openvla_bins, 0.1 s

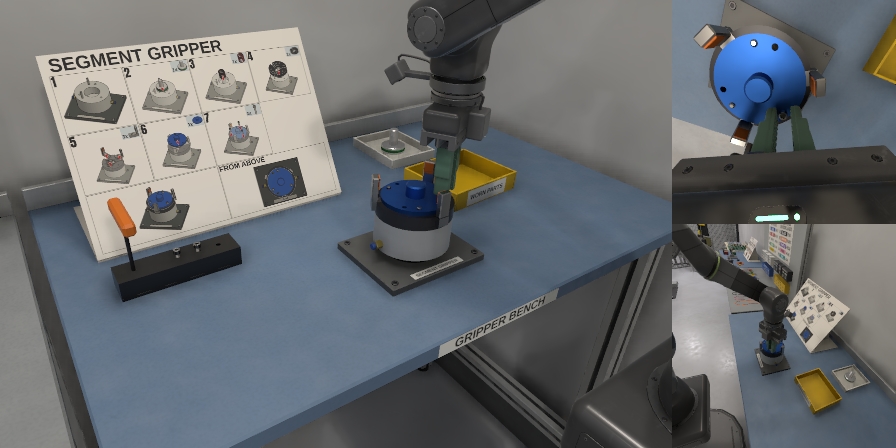R 153 -57 767, -1 86 51, 48 -45 75, 15. Base. Camera 459, 1 -86 -51

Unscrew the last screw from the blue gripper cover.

128 128 128 128 163 150 34 128 128 128
